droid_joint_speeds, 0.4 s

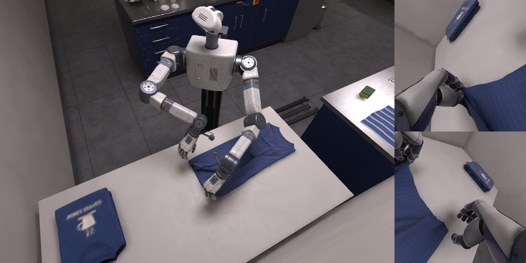R joints 90 11 -106 93 56 -90 117, 569 -8 103, 0 0 -100, 87 -50 0, 41, tips 15 19 124, 21 75 125, 4 75 125, -13 76 122, -28 78 109. L joints 61 19 -44 55 54 -60 -29, 758 161 90, 16 13 -98, -70 71 -2, 0, tips 18 -52 120, 23 -60 127, 5 -51 124, -13 -50 122, -27 -51 109. Torso joints 688. Base. Camera 1158 184 1183, -57 -14 -81, -24 97 0

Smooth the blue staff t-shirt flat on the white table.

[0.00, 0.00, 0.00, 0.00, 0.00, 0.00, 0.00, 0.57, 0.000, 0.000, 0.000, 0.000, 0.000, 0.000, 0.000, 0.000, 0.000, 0.000, 0.000, 0.000, 0.000, 0.000, 0.000, -0.01, -0.04, -0.05, -0.16, -0.34, 0.32, 0.19, 1.00, -0.001, 0.003, 0.002, 0.000, 0.000, 0.000, 0.000, 0.000, 0.000, 0.000, 0.000, 0.000, 0.000, 0.000, 0.000, 0.000, 0.000, 0.000, 0.000]
